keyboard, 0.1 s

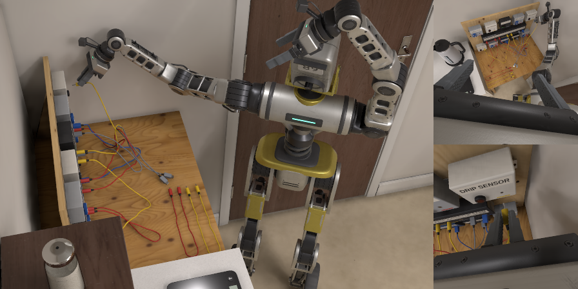R -422 1365 1634, -63 76 -17, -26 0 97, 12. L 196 911 1232, -73 67 14, 29 12 95, 110. Base. Camera 1646, 3 71 70, 100 -5 0

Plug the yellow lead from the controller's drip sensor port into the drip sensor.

R> x12
